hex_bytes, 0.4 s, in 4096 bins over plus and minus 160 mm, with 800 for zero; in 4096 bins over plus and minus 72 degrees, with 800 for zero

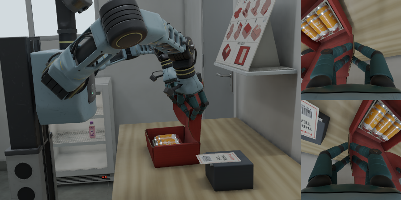R 132 256 1105, 20 96 19, -57 -5 82, 0, tips 18 -9 128, 19 4 127, -19 8 128, -19 -5 127. L 101 255 1353, 24 96 -14, 36 5 93, 0, tips 18 11 129, 19 -3 127, -19 -9 129, -19 5 127. Base. Camera 433, -1 18 98, 100 5 0

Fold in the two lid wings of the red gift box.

80D8628068937F8972FFF7FD7C983880085E8518008558538007A68507FB7967FC7797FF695FFF7FE81C80E8007C881D8007D581C800835827800800800
